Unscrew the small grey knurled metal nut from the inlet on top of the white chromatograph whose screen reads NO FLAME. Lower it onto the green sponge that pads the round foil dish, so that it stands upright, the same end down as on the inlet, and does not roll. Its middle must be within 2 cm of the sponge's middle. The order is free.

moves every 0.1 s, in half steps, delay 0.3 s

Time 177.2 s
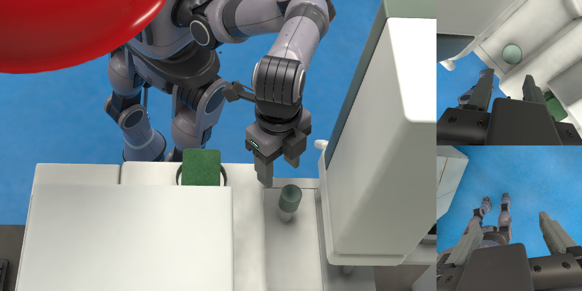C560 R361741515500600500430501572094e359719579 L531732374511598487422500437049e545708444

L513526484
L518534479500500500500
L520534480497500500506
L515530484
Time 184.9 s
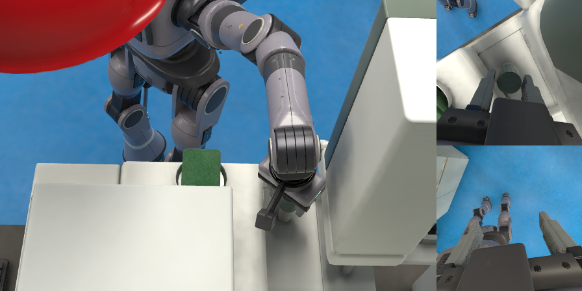C560 R361741515500600500430501572094e359719579 L537743367511599513576500435045e529714427

L500500500500552500500e510484518
L500500503500568500500
L500498503500580500500
L500498503500590500500
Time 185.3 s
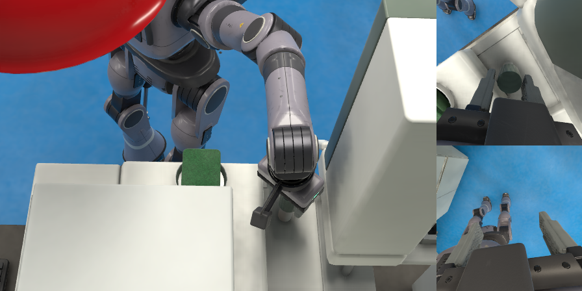C560 R361741515501600500430501572094e359719579 L537743367513598512569500427045e530713428

L500500503501596501500
L500502503501596501500
L501500501500594500500e538502527
L503500503500590500500
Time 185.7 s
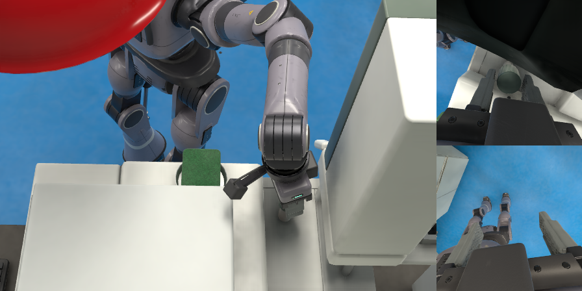C560 R361741515501600500430501572094e359719579 L537743367517598503518500402045e535710434

L503500503500580500500
L501500501500568500500
L500500500500550500460
L500500500501524499460
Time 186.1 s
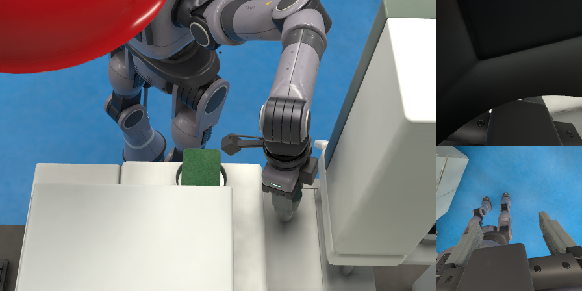C560 R361741515501600500430501572094e359719579 L537743368515598491450500413045e544711440

L499500501501506499460
hold
L501500501500500500466
hold
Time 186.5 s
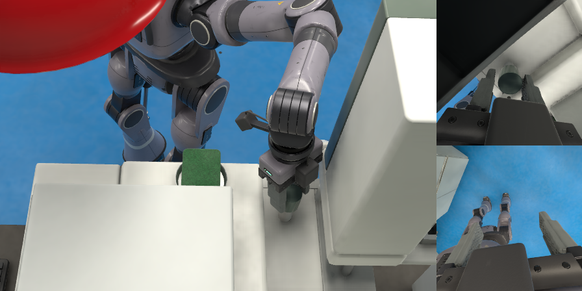C560 R361741515501600500430501572094e359719579 L537743368511598486422500437045e549713441

L501500501500492500500
L501500501500472500500
L500498500500452500500
L500498500500434500500
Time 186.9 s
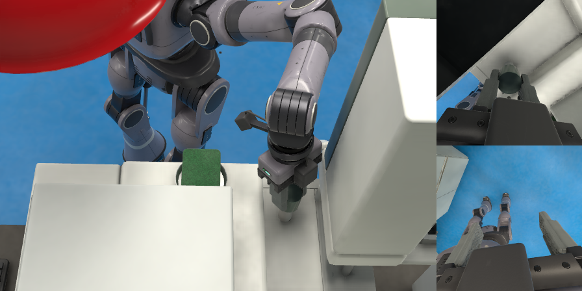C560 R361741515501600500430501572094e359719579 L537743368511598486422500437034e549713441

L500498500500424500500e462482487
L499496499500416500500
L500496497500412500500
L500494497500412500500
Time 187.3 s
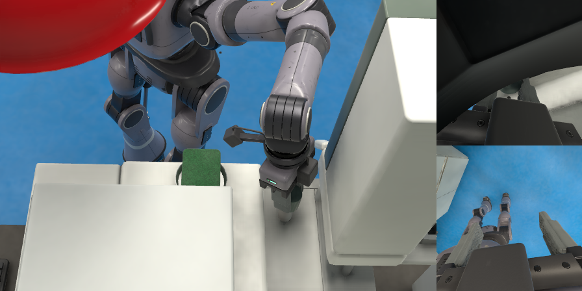C560 R361741515500600500430501572094e359719579 L536743368515598492451500413034e545712440

L500494497499414499500
L500492497499418499500
L500492497499426499500
L500492497499438499500
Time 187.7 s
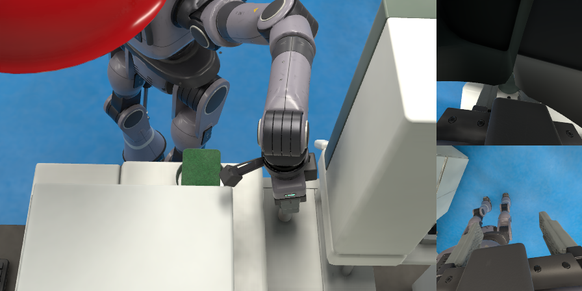C560 R361741515500600500430501572094e359719579 L536743368517599503514501401034e536710435

L500498497500454500500
L500500500500476500500
L500500500500494500500
hold
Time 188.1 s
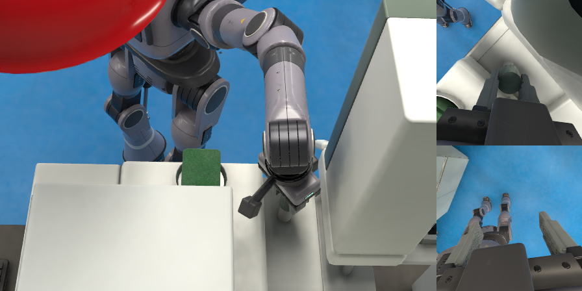C560 R361741515500600500430501572094e359719579 L536742367514598510561500421034e530712430

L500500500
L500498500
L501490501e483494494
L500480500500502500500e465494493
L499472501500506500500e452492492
